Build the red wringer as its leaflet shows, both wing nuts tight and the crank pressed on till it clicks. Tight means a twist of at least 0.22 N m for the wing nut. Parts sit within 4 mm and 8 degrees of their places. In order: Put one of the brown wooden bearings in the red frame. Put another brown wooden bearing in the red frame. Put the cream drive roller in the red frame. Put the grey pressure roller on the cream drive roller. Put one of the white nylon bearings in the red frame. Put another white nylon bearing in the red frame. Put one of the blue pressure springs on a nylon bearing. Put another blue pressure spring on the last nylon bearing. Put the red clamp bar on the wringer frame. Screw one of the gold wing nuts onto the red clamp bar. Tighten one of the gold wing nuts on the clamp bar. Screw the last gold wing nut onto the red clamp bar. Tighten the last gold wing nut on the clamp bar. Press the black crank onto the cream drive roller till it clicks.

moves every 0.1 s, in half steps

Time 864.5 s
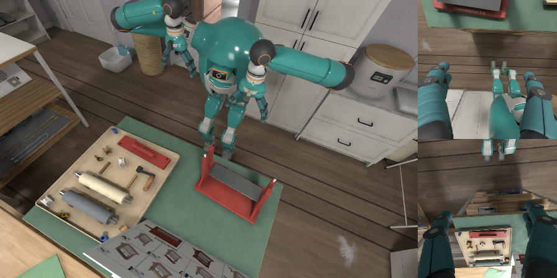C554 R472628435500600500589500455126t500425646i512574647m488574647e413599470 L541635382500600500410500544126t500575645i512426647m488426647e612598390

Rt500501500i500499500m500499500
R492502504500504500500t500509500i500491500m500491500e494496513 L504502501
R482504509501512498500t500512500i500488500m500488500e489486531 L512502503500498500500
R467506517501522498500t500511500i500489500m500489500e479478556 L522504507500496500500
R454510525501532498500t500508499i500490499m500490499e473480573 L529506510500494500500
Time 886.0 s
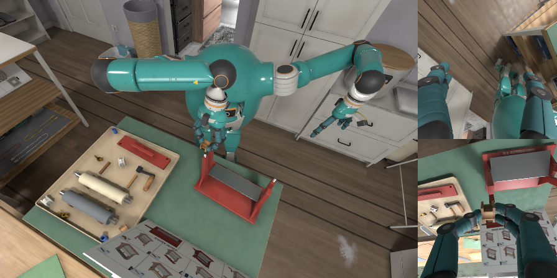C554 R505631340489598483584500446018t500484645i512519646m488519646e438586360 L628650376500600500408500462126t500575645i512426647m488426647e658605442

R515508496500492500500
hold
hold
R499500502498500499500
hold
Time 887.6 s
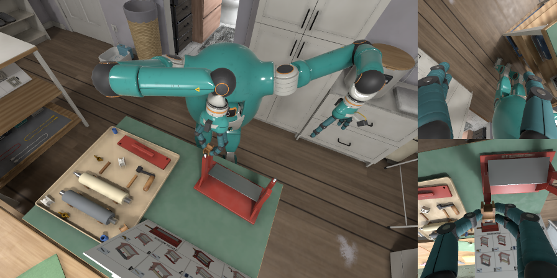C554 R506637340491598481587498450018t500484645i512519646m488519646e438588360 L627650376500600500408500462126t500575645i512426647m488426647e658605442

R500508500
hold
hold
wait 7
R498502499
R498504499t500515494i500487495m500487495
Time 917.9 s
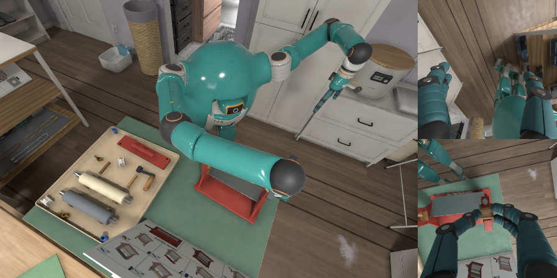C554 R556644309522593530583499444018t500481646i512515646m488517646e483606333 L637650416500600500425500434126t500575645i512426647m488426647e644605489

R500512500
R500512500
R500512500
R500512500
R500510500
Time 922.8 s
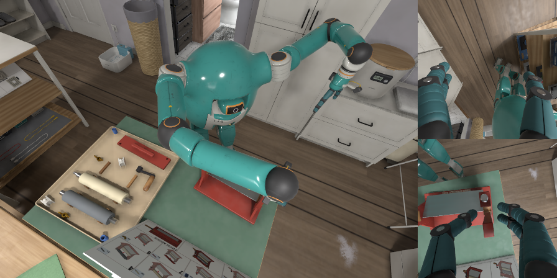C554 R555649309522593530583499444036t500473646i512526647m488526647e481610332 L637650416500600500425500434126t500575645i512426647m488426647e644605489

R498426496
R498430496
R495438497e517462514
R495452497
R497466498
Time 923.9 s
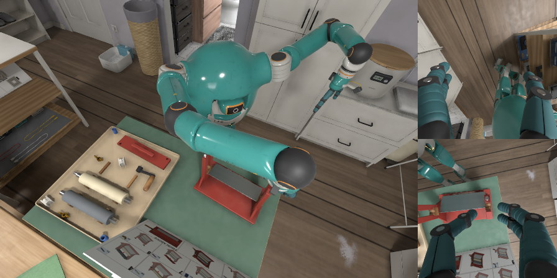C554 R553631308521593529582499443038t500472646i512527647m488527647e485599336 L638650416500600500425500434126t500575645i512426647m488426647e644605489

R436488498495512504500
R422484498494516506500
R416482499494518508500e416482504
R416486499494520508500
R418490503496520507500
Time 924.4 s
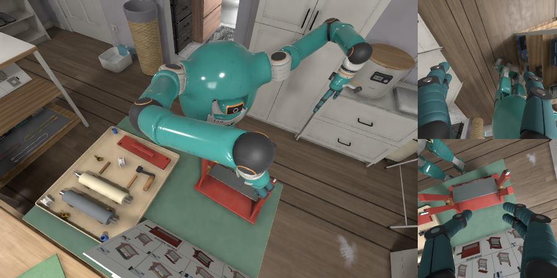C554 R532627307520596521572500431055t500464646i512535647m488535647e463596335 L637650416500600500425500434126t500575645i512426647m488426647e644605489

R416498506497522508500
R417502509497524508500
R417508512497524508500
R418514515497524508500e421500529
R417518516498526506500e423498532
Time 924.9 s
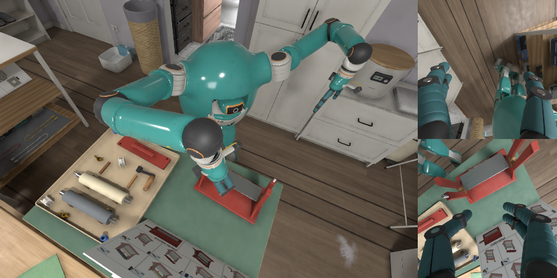C554 R509628309517598513555501416055t500464646i512535647m488536647e440596341 L637650416500600500425500434126t500575645i512426647m488426647e644605489

R417518516500526507500e424502538
R417516516500526507500
R417520519498526506500
R417518519498528506500
R417518519500528507500
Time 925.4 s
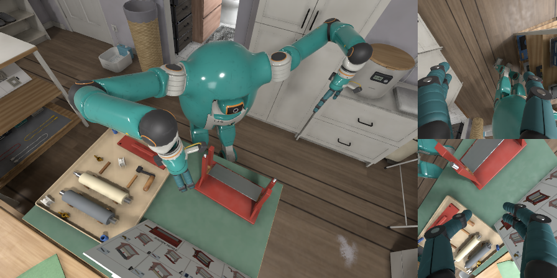C554 R486634314514599507531502405055t500463646i512535647m488536647e420598352 L637650416500600500425500434126t500575645i512426647m488426647e644605489

R417518519499526509500
R417520519497526508500
R420520519498526506500
R418520517498528506500
R420522516498526506500
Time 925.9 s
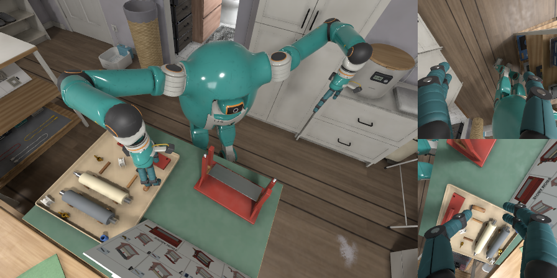C554 R463639319509600502506501400055t500463646i512535647m488536647e405600367 L637650416500600500425500434126t500575645i512426647m488426647e644605489

R421524514500524507500
R423526511500522507500
R425532507499522504500
R426538506499520504500
R427540504499518504500
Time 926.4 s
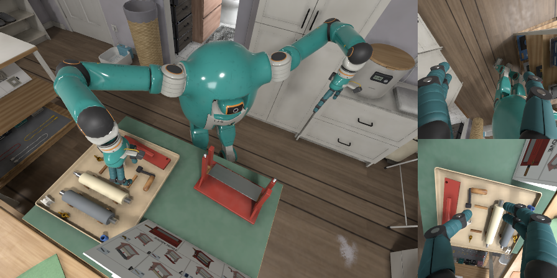C554 R441647322505600500484501401055t500463646i512535647m488536647e397603382 L637650416500600500425500434126t500575645i512426647m488426647e644605489

R430542501499516504500
R429546498501514503500
R428550500501516503500e489508531
R428550500501516503500
R431548499501514503500
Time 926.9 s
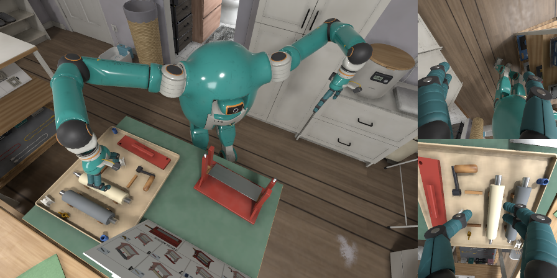C554 R421660321502600500470500405055t500463646i512535647m488536647e393604391 L637650416500600500425500434126t500575645i512426647m488426647e644605489

R434546501501514503500
R442540500499512504500
R455530499501510503500
R469520499499506502500
R484510502
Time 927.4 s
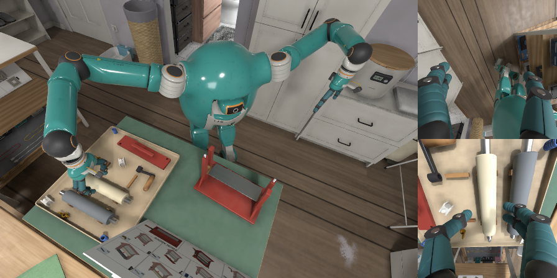C554 R407670321500600500460500408055t500463646i512535647m488536647e392604394 L637650416500600500425500434126t500575645i512426647m488426647e644605489

hold
R500500500
hold
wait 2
R500502500
R500508500
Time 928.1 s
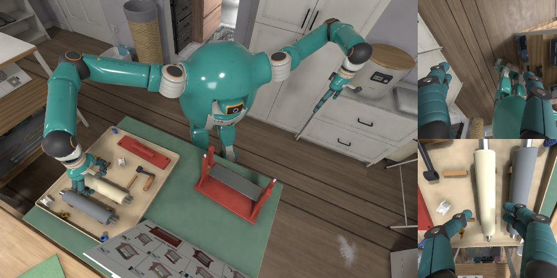C554 R406671321499600500460500408055t500463646i512535647m488536647e392604395 L637650416500600500425500434126t500575645i512426647m488426647e644605489

R500512500
R503512499
R503510499
R500510500
R500512500
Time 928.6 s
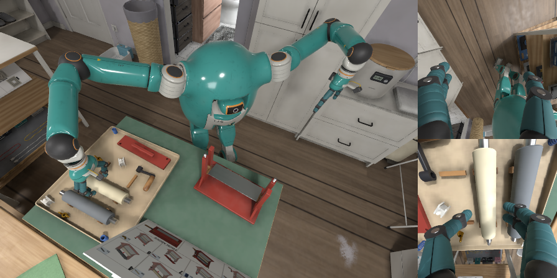C554 R407674321499600500460500408055t500463646i512535647m488536647e393604394 L637650416500600500425500434126t500575645i512426647m488426647e644605489

R500512500
R500510500
R500510500
R500512500
R501512498
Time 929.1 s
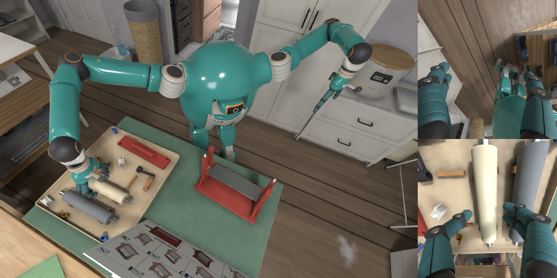C554 R407677321499600500460500408055t500463646i512535647m488536647e393604394 L637650416500600500425500434126t500575645i512426647m488426647e644605489

R501510498
R500510500
R499512502
R500512500
R500510500
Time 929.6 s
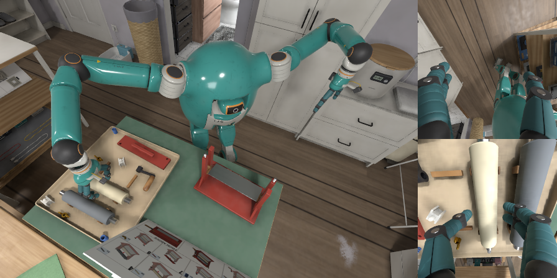C554 R407680321499600500460500408055t500463646i512535647m488536647e393604393 L637650416500600500425500434126t500575645i512426647m488426647e644605489

R500510500
R500512500
R500512500
R500510500
R500510500
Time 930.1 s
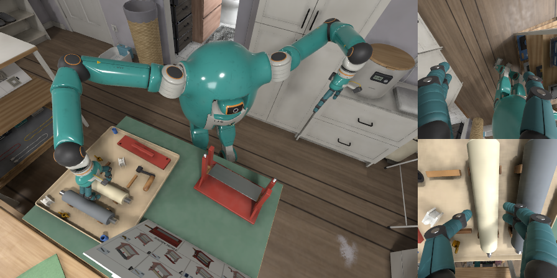C554 R407683321499600500460500408055t500463646i512535647m488536647e393604392 L637650416500600500425500434126t500575645i512426647m488426647e644605489

R500512500
R501512498
R501510498
R500508500
hold
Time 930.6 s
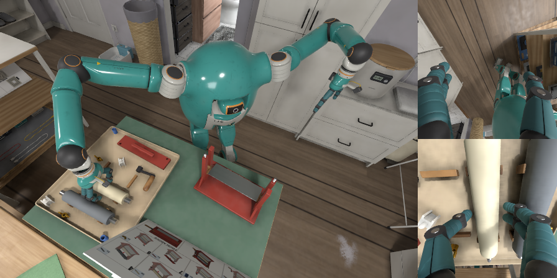C554 R407686321499600500460500408055t500463646i512535647m488536647e393604391 L637650416500600500425500434126t500575645i512426647m488426647e644605489

hold
Rt500502500i500498500m500498500
Rt500510500i500490500m500490500
Rt500512500i500488500m500488500
Rt500505499i500496499m500496499
Rt500513496i500491498m500491498
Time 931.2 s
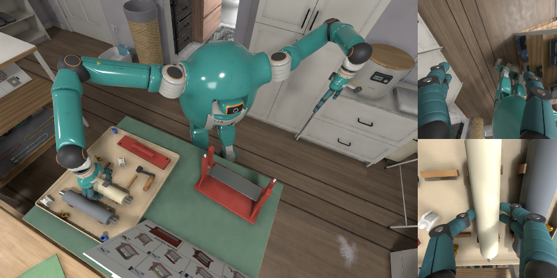C554 R407686321499600500460500408041t500470646i512528647m488528647e393604391 L637650416500600500425500434126t500575645i512426647m488426647e644605489

Rt500524491i500483495m500483495
Rt500529488i500478493m500478493
Rm500479493
Rt500530488i500477492m500477492
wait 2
R500482500
R500464500
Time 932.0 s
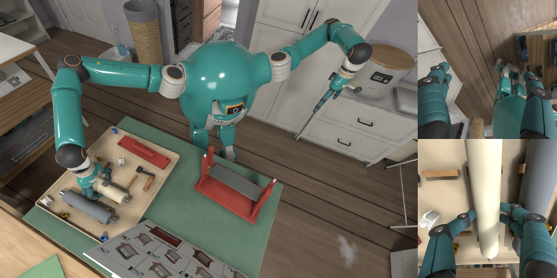C554 R407684321500600500460500408037t500473645i512527646m488527646e393604391 L637650416500600500425500434126t500575645i512426647m488426647e644605489

R506442502e496502514
R513424506e496504514
R523424513
R533432520
R540436520
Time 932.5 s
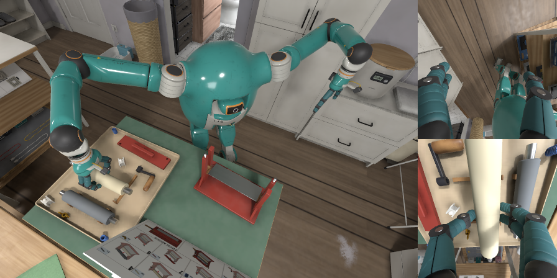C554 R413666324499600500460499408037t500473645i512527646m488527646e392604396 L637650416500600500425500434126t500575645i512426647m488426647e644605489

R546436521
R550440522
R553444518501502498500
R558448515
R560450514502502501500
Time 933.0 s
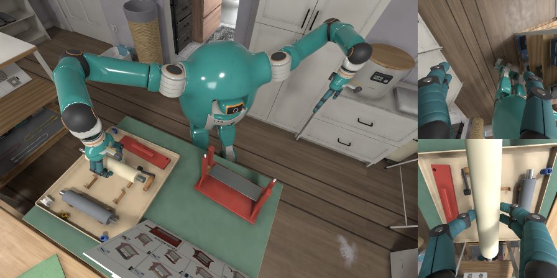C554 R427651329500600500459500409037t500473645i512527646m488527646e392603396 L637650416500600500425500434126t500575645i512426647m488426647e644605489

R560450514502502501500
R560448514500504500500
R560448514
R562450512501502498500
R562450512501502498500
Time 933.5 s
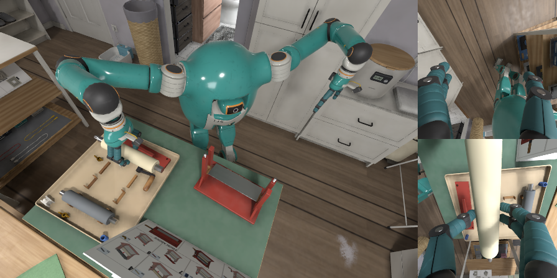C554 R444638333500600500457500410037t500473645i512527646m488527646e395602387 L637650416500600500425500434126t500575645i512426647m488426647e644605489

R560450511
R562456508500502500500
R566464506
R572476500500502500500
R575484495502504501500e539484442
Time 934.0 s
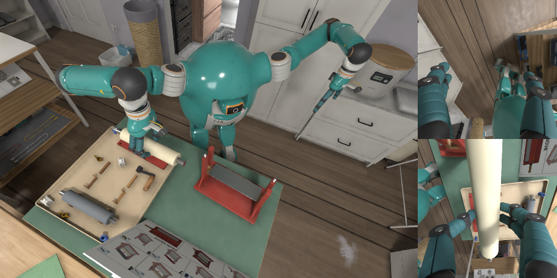C554 R460629335499600500455499411037t500473645i512527646m488527646e402599372 L637650416500600500425500434126t500575645i512426647m488426647e644605489

R578490492e545480444
R579492490500502500500
R577494489501504498500
R577492489
R578492492498502499500
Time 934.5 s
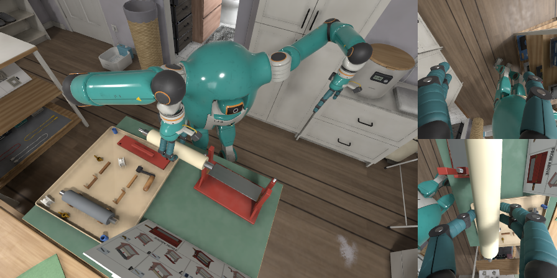C554 R484628332499600501452500412037t500473645i512527646m488527646e417595357 L637650416500600500425500434126t500575645i512426647m488426647e644605489

R579492493498502499500
R578492492500502500500
R576492491500502500500
R576492491500504500500
R576492491
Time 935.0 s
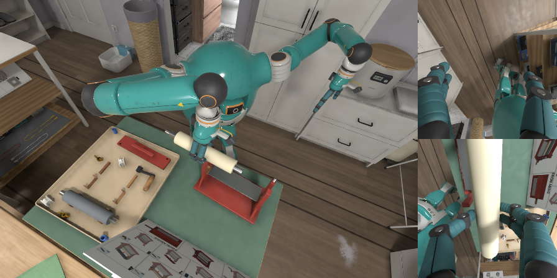C554 R505626330499600501450500414037t500473645i512527646m488527646e435592345 L637650416500600500425500434126t500575645i512426647m488426647e644605489

R575496488498502499500
R577502486e565492479
R575506485e564492483
R571508485e566496484
R562512486e558504486
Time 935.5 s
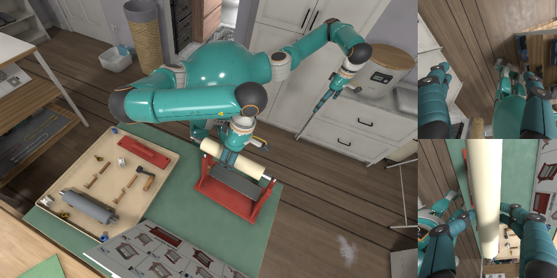C554 R525629326499600500449500414037t500473645i512527646m488527646e454590339 L637650416500600500425500434126t500575645i512426647m488426647e644605489

R551516489e547502491
R529520493
R511518498
R500512500
hold
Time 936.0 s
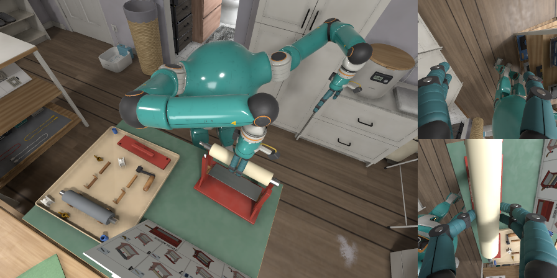C554 R531634324500600500449500414037t500473645i512527646m488527646e460592337 L637650416500600500425500434126t500575645i512426647m488426647e644605489

hold
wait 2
R500498500
R503502499502500501500
R503506499
R502510501501500503500
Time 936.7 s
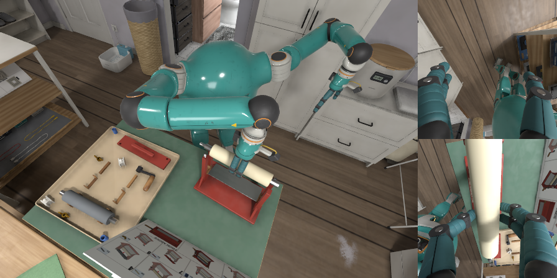C554 R531635324499600501449500414037t500473645i512527646m488527646e460593337 L638650416500600500425500434126t500575645i512426647m488426647e644605489

R500512500
R500510500
R500508500
R499508502
R499506502
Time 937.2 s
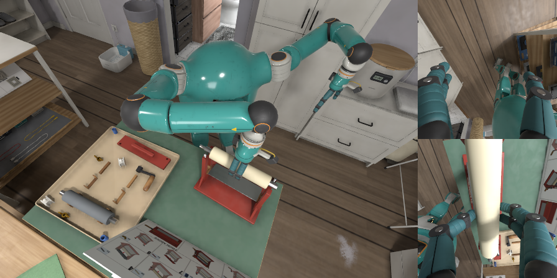C554 R531639324498600501449500414037t500473645i512527646m488527646e460594336 L637650416500600500425500434126t500575645i512426647m488426647e644605489

R500502500
R500500500
hold
hold
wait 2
R502498501500498500500
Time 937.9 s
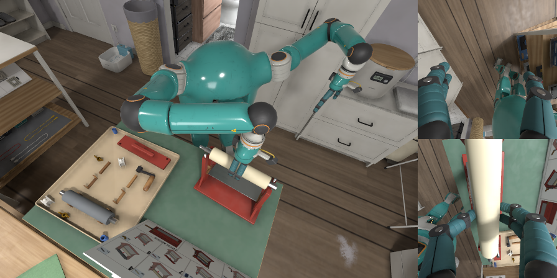C554 R531640324498600501449500414037t500473645i512527646m488527646e460595336 L637650416500600500425500434126t500575645i512426647m488426647e644605489

R502500501
R502502501
R500502500
R500502500
R500502500
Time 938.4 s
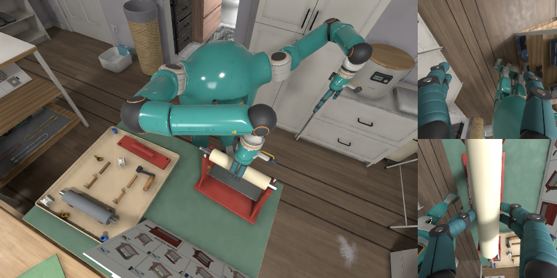C554 R531641324498600501450500413037t500473645i512527646m488527646e460596336 L637650416500600500425500434126t500575645i512426647m488426647e644605489

R499504502
R499504502
R500504500
R500504500
R500504500t500529489i500476492
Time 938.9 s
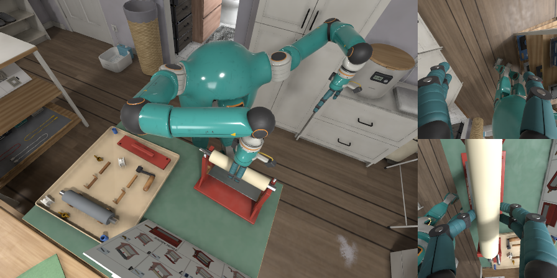C554 R531643324498600501450500413037t500473645i512527646m488527646e460597335 L637650416500600500425500434126t500575645i512426647m488426647e644605489

R499502502
R501502503
R500502500
R500502500
R500502500
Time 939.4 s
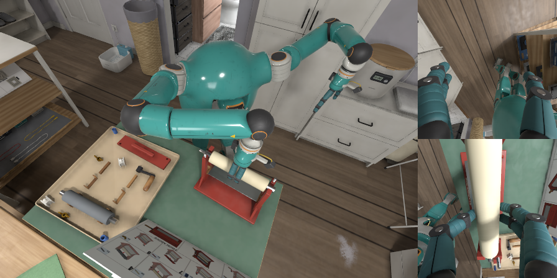C554 R531645324498600501450500413037t500472645i512527646m488527646e460598335 L637650416500600500425500434126t500575645i512426647m488426647e644605489

R500500500
R500498500
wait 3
R499498502
R499502502
R500506500
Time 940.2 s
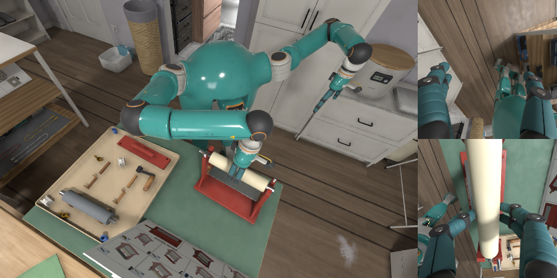C554 R531646324498600501450500413037t500472645i512527646m488527646e459598335 L637650416500600500425500434126t500575645i512426647m488426647e644605489

R500506500
R501506503
R501508503
R500508500
R500508500
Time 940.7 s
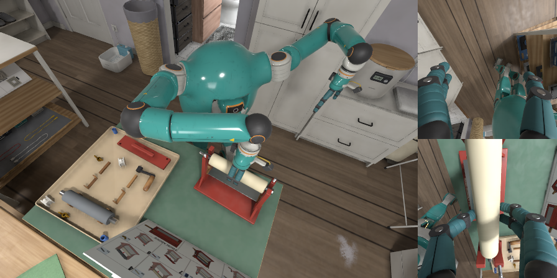C554 R531649324498600501450500413037t500472645i512527646m488527646e459600335 L637650416500600500425500434126t500575645i512426647m488426647e644605489

R500508500
R500508500
R500506500
R502506501
R502508501
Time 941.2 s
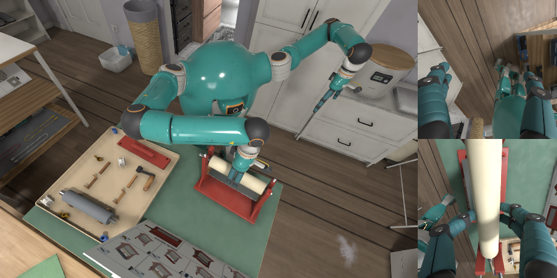C554 R532652324498600500450500413037t500472645i512527646m488527646e459601334 L637650416500600500425500434126t500575645i512426647m488426647e644605489

R499508502
R499508502
R500506500
R500506500
R500506500
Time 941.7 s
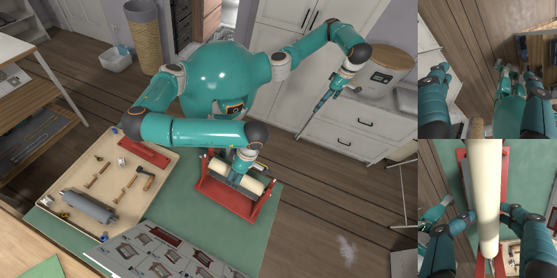C554 R531655324498600501450500413037t500472645i512527646m488527646e459603334 L637650416500600500425500434126t500575645i512426647m488426647e644605489

R500508500
R499508502
R501508503
R500506500
R500506500
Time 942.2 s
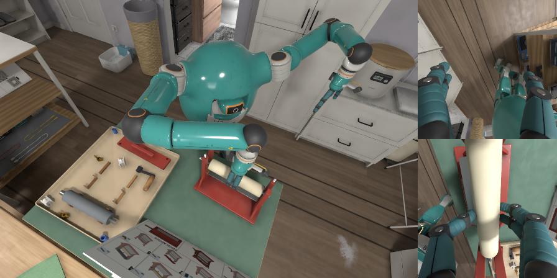C554 R531659324498600500450500413037t500472645i512527646m488527646e459604333 L637650416500600500425500434126t500575645i512426647m488426647e644605489

R499508502e500500500
R499508502e500500500
R502506501
R502506501
R500506500
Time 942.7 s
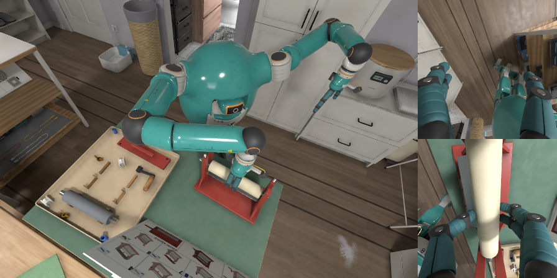C554 R532662324498600501450500413037t500473645i512527646m488527646e459605333 L637650416500600500425500434126t500575645i512426647m488426647e644605489

R500504500
hold
R499498502
hold
hold
